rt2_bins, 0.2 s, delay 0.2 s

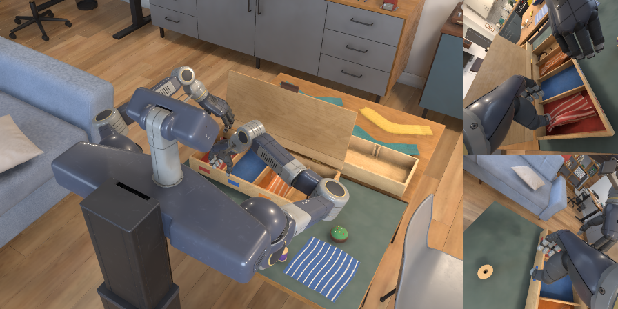R 436 129 144, 0 0 -100, 18 98 0, 44, tips 15 18 125, 21 76 126, 4 76 126, -13 77 122, -28 79 109. L 591 244 173, 15 1 -99, -24 97 -3, 43, tips 14 -18 124, 21 -76 126, 4 -76 125, -13 -76 122, -28 -79 109. Base. Camera -506 -506 1207, 64 40 -66, 53 -85 0

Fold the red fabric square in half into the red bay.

0 128 128 128 128 128 128 139 128 128 128 128 128 128 128 128 128 128 128 128 128 128 128 140 127 124 133 127 125 161 127 128 128 128 129 128 128 128 128 128 129 128 128 127 128 128 128 128
